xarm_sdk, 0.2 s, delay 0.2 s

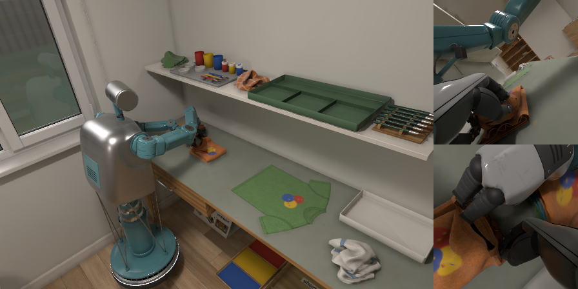R 622 -61 852, 29 -72 -63, 6 67 -74, 0, tips 16 43 122, 21 58 125, 4 58 124. L 503 -45 849, -2 -59 -81, -11 80 -59, 0, tips 14 -43 122, 22 -57 125, 4 -57 125. Base. Camera -486 -1410 1875, 57 64 -52, 71 -70 -9
right.set_servo_cartesian([622.3, -61.4, 851.6, -130.8, 13.6, -169.8])
right.set_gripper_position(2)
right.move_thumb(15.8, 42.7, 122.1)
right.move_index(21.3, 57.8, 124.9)
right.move_middle(4.1, 58.1, 124.5)
left.set_servo_cartesian([503.2, -45.3, 848.7, -144.0, -4.5, -175.5])
left.set_gripper_position(0)
left.move_thumb(14.2, -43.0, 122.4)
left.move_index(21.7, -56.6, 125.0)
left.move_middle(3.6, -56.8, 124.9)
base.move(0.0, 0.0, 0.0)

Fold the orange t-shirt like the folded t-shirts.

right.set_servo_cartesian([621.5, -56.3, 864.9, -133.8, 13.8, -170.5])
right.set_gripper_position(240)
right.move_thumb(15.1, 24.3, 124.3)
right.move_index(21.0, 68.8, 125.3)
right.move_middle(4.0, 68.3, 125.0)
left.set_servo_cartesian([502.0, -38.6, 861.7, -146.7, -5.3, -173.3])
left.set_gripper_position(225)
left.move_thumb(15.1, -24.9, 124.5)
left.move_index(21.1, -68.0, 125.3)
left.move_middle(4.2, -68.1, 125.1)
base.move(0.0, -0.3, 0.0)
